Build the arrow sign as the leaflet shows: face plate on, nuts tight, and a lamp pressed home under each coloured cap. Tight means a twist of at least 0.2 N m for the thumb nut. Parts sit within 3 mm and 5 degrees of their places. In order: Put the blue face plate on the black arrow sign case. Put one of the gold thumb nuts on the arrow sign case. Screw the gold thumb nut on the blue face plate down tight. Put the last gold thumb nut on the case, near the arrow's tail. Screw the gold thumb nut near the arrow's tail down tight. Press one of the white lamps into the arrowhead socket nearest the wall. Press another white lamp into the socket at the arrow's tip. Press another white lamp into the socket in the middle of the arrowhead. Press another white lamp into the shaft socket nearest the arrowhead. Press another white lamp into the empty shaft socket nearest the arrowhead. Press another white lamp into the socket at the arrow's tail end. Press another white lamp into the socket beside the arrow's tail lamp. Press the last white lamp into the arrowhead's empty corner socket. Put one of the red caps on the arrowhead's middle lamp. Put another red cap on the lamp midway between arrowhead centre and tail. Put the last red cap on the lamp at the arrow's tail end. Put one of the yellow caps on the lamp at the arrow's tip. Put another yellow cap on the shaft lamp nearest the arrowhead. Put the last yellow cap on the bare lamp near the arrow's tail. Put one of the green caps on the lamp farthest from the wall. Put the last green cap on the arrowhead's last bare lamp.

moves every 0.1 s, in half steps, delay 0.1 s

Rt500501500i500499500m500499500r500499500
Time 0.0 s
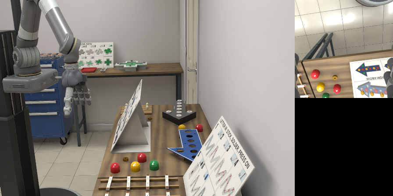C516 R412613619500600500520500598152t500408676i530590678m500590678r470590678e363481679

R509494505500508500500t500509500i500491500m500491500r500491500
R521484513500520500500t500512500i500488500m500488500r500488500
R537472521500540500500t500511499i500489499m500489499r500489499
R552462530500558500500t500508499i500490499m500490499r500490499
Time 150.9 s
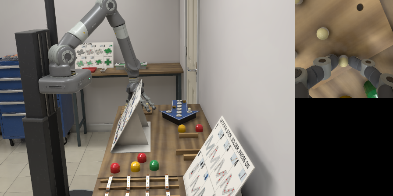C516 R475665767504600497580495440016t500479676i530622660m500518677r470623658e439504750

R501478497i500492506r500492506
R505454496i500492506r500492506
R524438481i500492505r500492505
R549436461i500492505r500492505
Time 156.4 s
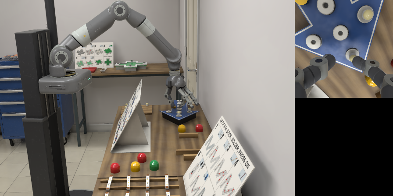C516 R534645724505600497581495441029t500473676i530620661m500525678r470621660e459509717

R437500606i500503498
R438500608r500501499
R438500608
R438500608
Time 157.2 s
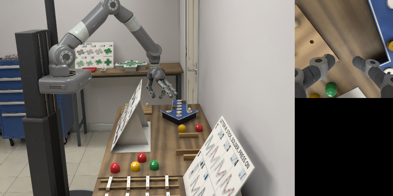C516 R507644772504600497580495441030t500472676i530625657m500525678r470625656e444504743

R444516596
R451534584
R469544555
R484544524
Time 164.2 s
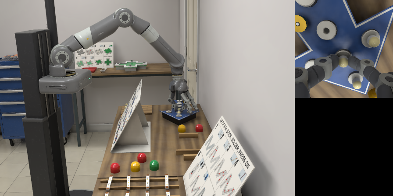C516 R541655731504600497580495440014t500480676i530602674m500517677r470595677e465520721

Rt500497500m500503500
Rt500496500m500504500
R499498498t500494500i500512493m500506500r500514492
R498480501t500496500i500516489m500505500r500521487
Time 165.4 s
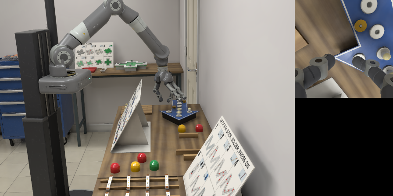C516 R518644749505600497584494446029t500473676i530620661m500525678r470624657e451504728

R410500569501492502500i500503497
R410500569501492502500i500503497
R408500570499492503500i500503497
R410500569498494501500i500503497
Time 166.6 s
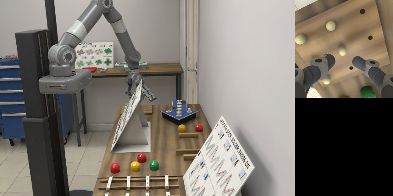C516 R475654782504600498589495455030t500472676i530618662m500525678r470624657e433500751

Ri500505496
Ri500503497
hold
hold
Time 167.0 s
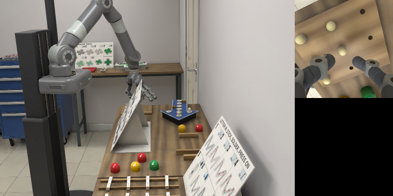C516 R475654782504600498589495455030t500472676i530623658m500525678r470624657e433500751

R501498497
hold
R500500500
hold
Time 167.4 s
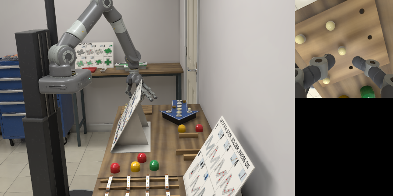C516 R476654781504600498589495455030t500472676i530624657m500525678r470624657e433500751

R500500500
R500508500
R500522500
R500534500
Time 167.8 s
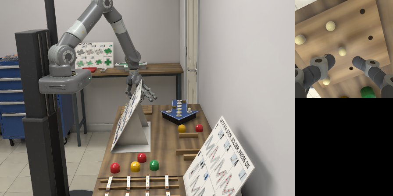C516 R475655782504600498589495455030t500472676i530624657m500525678r470624657e433500751

R500540500
R500538500
R500530500
R500518500
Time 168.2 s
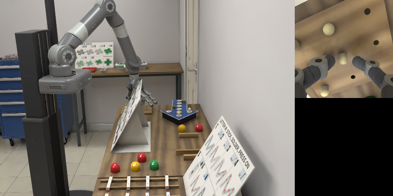C516 R475663782504600498589495455030t500472676i530624657m500525678r470624657e437506755

hold
R499502498
hold
hold
Rt500507500m500493500
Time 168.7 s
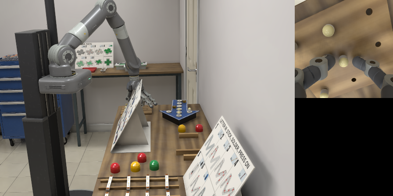C516 R475665782504600498589495456029t500473675i530624657m500525678r470624657e438507755

Rt500511500m500489500
Rt500502500m500500501
Rt500504499i500498502m500494498r500498502
Rt500508497i500493506m500487495r500493506
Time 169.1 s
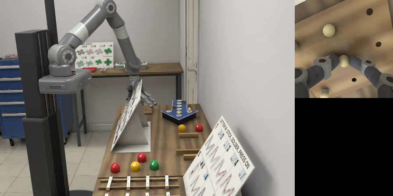C516 R475665782504600498589496456018t500479675i530624657m500520678r470624657e438507755

Rt500515495i500493506m500478491r500493506
Ri500492506r500492506
Ri500492506r500492506
R500488500i500492506r500492506
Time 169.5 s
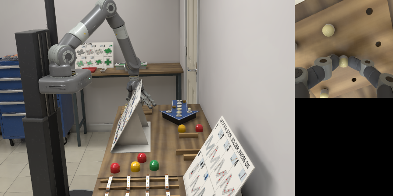C516 R475665782504600498589495455012t500481675i530616664m500516677r470616664e438508755

R502464499i500492505r500492505
R511440495500496500500i500492505r500492505
R528424484500490500500i500492505r500492505
R555428470500486500500i500492505r500492505
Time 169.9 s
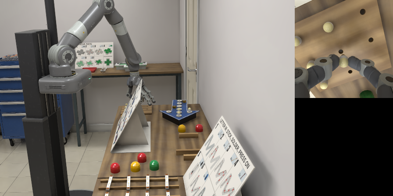C516 R477656781505600498590495458012t500481675i530606671m500516677r470606670e435503752

R579448457498482501500i500493504r500492504
R598470449498478501500
R604486444500478500500
R609494440500476500500r500496501
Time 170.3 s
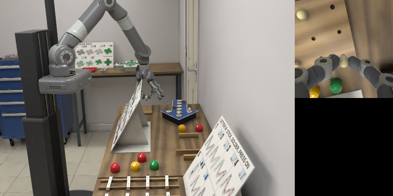C516 R495646771505600498596495471012t500481675i530599675m500516677r470598675e439498741

R611498439500476500500
R613500440500476500500
R612500441500476500500
R609502440502476499500
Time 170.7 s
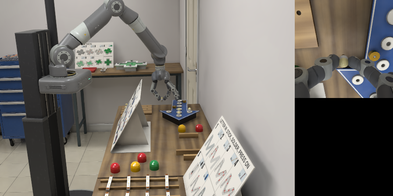C516 R517645760505600499599495487012t500481675i530599675m500516677r470594676e452505730

R604504442502480499500
R586512452499484498500
R553526472499488498500
R524528490501494497500
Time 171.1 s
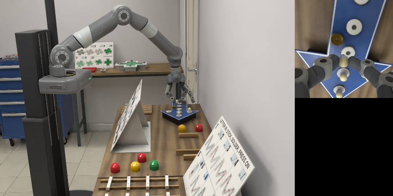C516 R540647747504600500600496504012t500481675i530599675m500516677r470594676e463516721

R507514497
R502502499
hold
hold
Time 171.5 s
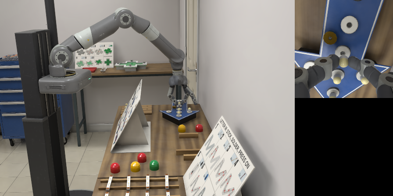C516 R542650746505600500600495506012t500481675i530599675m500516677r470594676e465520720

R498508501
R499516503
R499520503
R498518501
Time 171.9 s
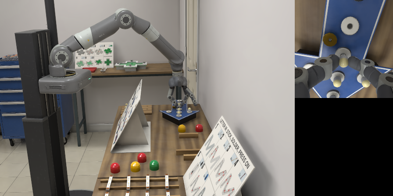C516 R542652746505600500600495506012t500481675i530599675m500516677r470594676e466521720

R497516499
R500516500
hold
hold
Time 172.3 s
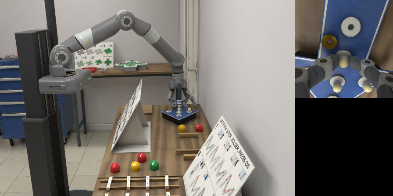C516 R542655746505600500600495506012t500481675i530599675m500516677r470594676e467523721

hold
R499500503
R499494503
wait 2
Rt500510497i500499500m500486495
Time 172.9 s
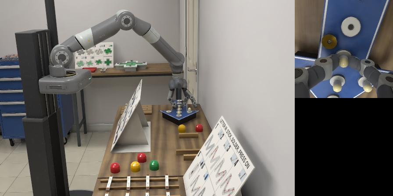C516 R542655746505600500600495506012t500481675i530599675m500516677r470594676e466523720

R501496502500498500500t500503499m500495498
Rt500499500i500501500m500501500
Rt500498500i500501500m500502500
Rt500497500m500503500
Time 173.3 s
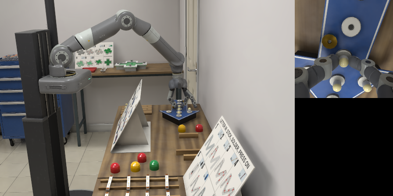C516 R542655746505600500600495507015t500480676i530599675m500518677r470594676e466523720

R500494500t500496500m500504500
R497478499t500494500i500512492m500505500r500514493
R493460503i500519488m500505500r500517491
R472452521500504500500i500520487r500521488
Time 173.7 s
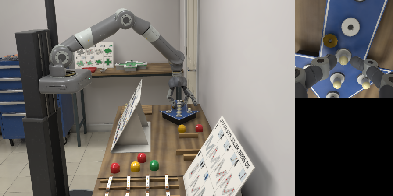C516 R542651746505600500600495507024t500475676i530604672m500522677r470601673e466521720

R444458542500508500500i500514489r500515490e467450514
R422476558500512500500i500507494r500512491
R413492566498514501500i500505496r500509493
R410500569499514503500i500503497
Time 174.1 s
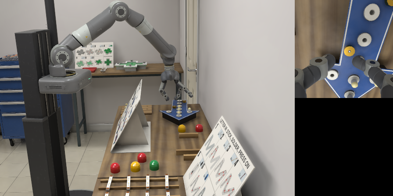C516 R529644756506600500600494500029t500473676i530619662m500525677r470620661e458511723

R408500570501516502500i500505496
R409500568501516502500
R409500568500516500500
R410500569498516501500
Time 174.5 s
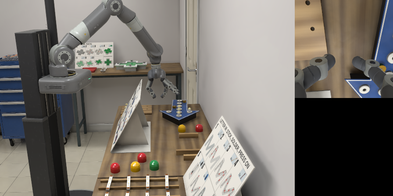C516 R509644772505600500599495487029t500473676i530624657m500525677r470625657e449504734

R408500570499514503500
R409500568501514502500
R411504567500514500500
R420518561500510500500
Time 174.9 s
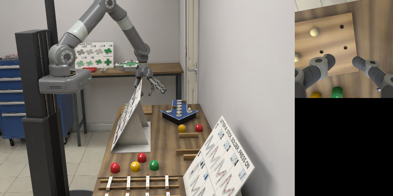C516 R489644787505600499597495476029t500473676i530624657m500525677r470625657e438500745

R431536552500506500500
R459544531
R480540515
R495524504501500502500
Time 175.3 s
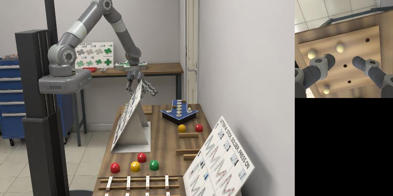C516 R476652796505600498596494472029t500473676i530625657m500525677r470625657e432502755

hold
hold
hold
R497514499
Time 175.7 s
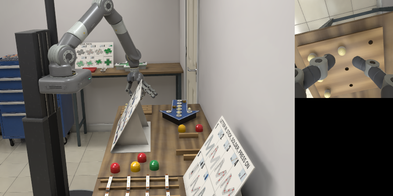C516 R476654797505600498596495472029t500473676i530625657m500525677r470625657e433504756

R497530499
R497540499
R500540500
R500532500
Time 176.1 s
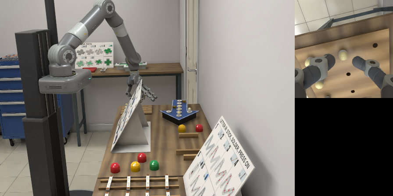C516 R475661797504600498596495472029t500473676i530625657m500525677r470625657e435508758

R499524498
R499512498
R499504498
Rm500501501
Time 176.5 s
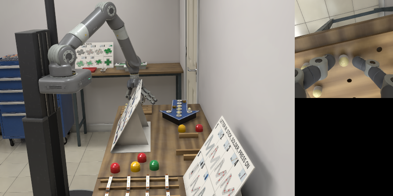C516 R475665797505600499596495472029t500473675i530625657m500525677r470625657e437511760

hold
Rt500503500m500497500
Rt500511501m500488500
Rt500503499i500499501m500495498
Rt500508498i500495504m500487496r500496503
Rt500514495i500493506m500480492r500493506
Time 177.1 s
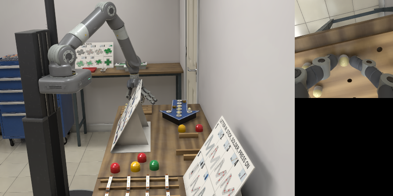C516 R475665797504600499596495472017t500478676i530625657m500519678r470625657e437511760

Rt500515495i500493506m500479492r500492506
R500496500i500492506m500482493r500492506
R502478499i500492506r500492506
R506456498i500492506m500481492r500492505
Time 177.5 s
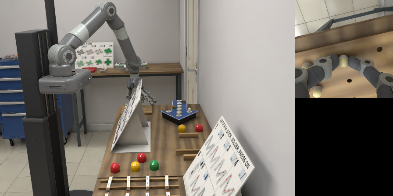C516 R475665797505600499596495472012t500480675i530617664m500516677r470616664e437511760

R525438487i500492505r500492505
R548436475i500492505r500492505
R575454461r500492505
R594478451i500494503r500492505
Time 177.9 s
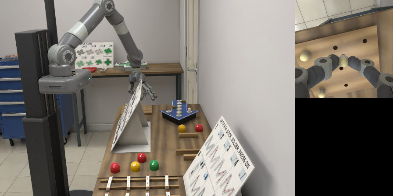C516 R481653794505600499596495472012t500481675i530606671m500516677r470606670e436504754

R602494445
R606498443
R607498445i500496502
R606500443
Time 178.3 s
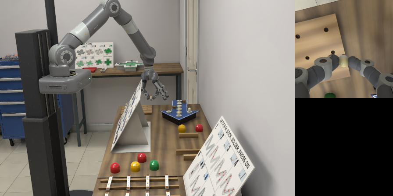C516 R500650784504600499596495472012t500481675i530601674m500516677r470599675e446507745

R606500443i500496502
R606500443
R603500447
R594500451
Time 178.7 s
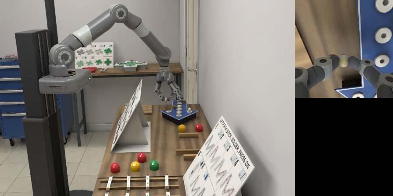C516 R526650770504600498596496472012t500481675i530597676m500516677r470598675e457516737

R573500462
R550500474
R525498487
hold
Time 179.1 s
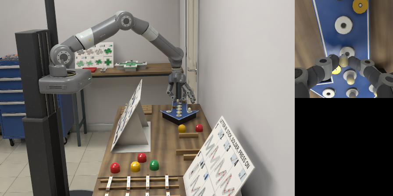C516 R543650761504600499596496472012t500481675i530596676m500516677r470598675e464525732

hold
hold
R500510500
R503518501
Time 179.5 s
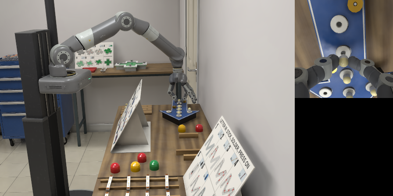C516 R544650761504600499596495472012t500481675i530596676m500516677r470598675e464525732

R501520502
R500518500
R499516498
R500514500
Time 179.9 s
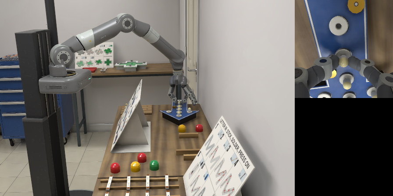C516 R544654761504600498596495472012t500481675i530596676m500516677r470598675e465528732

R500508500
hold
R501506502
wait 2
R501500502
R501494502
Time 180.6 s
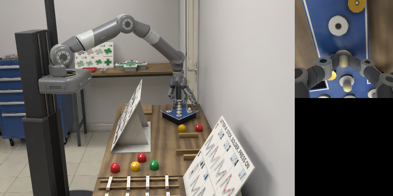C516 R544655761505600499596495472012t500481675i530596676m500516677r470598675e466529732

R501494502
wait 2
Rt500506498i500499500m500490496
Rt500500499i500499500m500499500
Rt500498500i500501500m500501500
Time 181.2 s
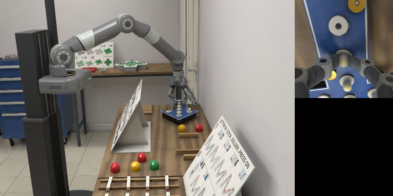C516 R544655761504600498596495472013t500480675i530595676m500517677r470598675e466528732

Rt500497500i500501500m500503500
R500498500500498500500t500497500m500504500
R499496498t500495500i500508496m500506500r500507496
R497476499i500516491m500505500r500515491
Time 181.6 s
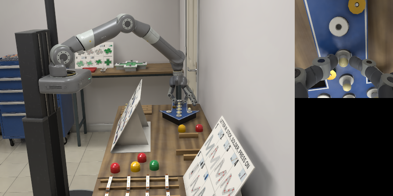C516 R544654761505600499596495473020t500477675i530597676m500520677r470599675e466528732

R490454502i500521487m500504500r500520487
R457452516500498500500t500498501i500518487r500517487
R422462532500496500500i500510492r500510492
R399480544500494500500i500505496r500505496e454434514
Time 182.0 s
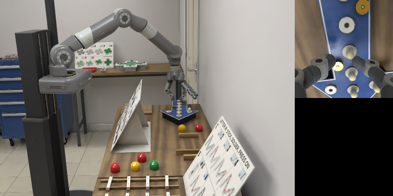C516 R538646763505600499596495474028t500473676i530618663m500525678r470618663e462521732

R390494548500494500500i500505496r500503497e453444518
R386500549498494501500r500505496
R386500549499492503500i500505496r500504496
R386500549501492502500
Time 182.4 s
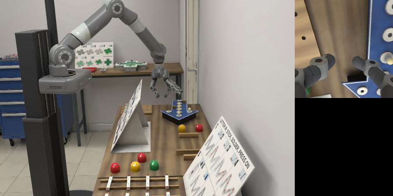C516 R517644773506600499597494477029t500473676i530622660m500525678r470621660e451507737

R387500547501494502500
R385500547498494501500i500502498
R386500549498492501500
R386500549501492502500
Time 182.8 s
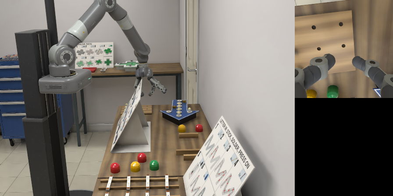C516 R488644785506600499598494483029t500473676i530623659m500525678r470624657e439499743

R388504548501494502500
R397518544498494501500i500503497
R410532539
R441542525501498502500
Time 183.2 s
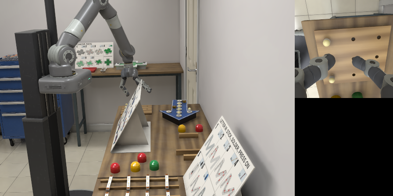C516 R465647795506600499599494488029t500473676i530623659m500525678r470625657e427496751

R474544509
R494528501
hold
hold
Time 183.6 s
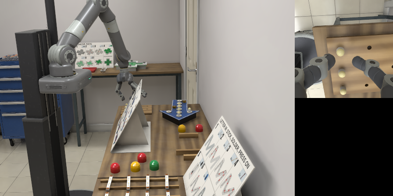C516 R459654797505600499599495489029t500473676i530622659m500525678r470625657e426500757

hold
R497514499
R495530498
R495538498
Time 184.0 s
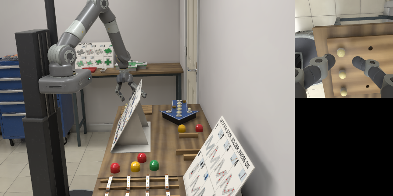C516 R459656797505600500599495489029t500473676i530622659m500525678r470625657e426500758

R497540497
R499534498
R499524498
R499512498
